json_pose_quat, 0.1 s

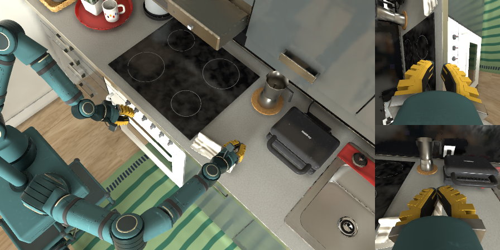R 691 -527 1055, 95 3 -31, 9 -98 20, 0. L 478 -119 1028, 67 -38 -64, -64 16 -75, 18. Camera 170 -710 2226, 34 30 -89, 71 -71 3
{"right": {"position": [0.691, -0.527, 1.055], "rotation": [0.052, 0.803, 0.097, 0.586], "gripper": 0.000}, "left": {"position": [0.478, -0.119, 1.028], "rotation": [0.180, -0.521, 0.742, -0.382], "gripper": 0.018}}

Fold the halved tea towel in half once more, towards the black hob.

{"right": {"position": [0.686, -0.510, 1.040], "rotation": [0.104, 0.795, 0.146, 0.579]}, "left": {"position": [0.478, -0.119, 1.027], "gripper": 0.016}}
